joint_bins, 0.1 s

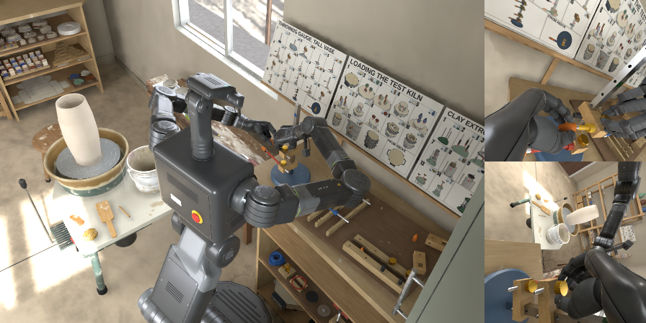R joints 77 24 -78 90 100 -58 -73, 469 50 193, 38 24 -89, -54 84 -1, 18, tips 14 31 124, 24 65 125, 6 63 125, -10 41 62, -21 40 56. L joints 74 56 -102 88 1 30 145, 490 141 162, -23 -90 -36, -97 25 0, 8, tips 15 -35 125, 23 -59 125, 6 -57 126, -10 -43 56, -22 -41 51. Torso joints 380. Base. Camera -613 -738 1315, 54 51 -67, 69 -72 0

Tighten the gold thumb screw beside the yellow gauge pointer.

128 129 125 141 90 131 183 8 129 130 127 127 126 128 128 128 128 128 128 127 127 128 127 128 128 128 128 128 128 128 0 128 128 128 128 128 128 128 128 128 128 128 128 128 128 128 128 128 128 128
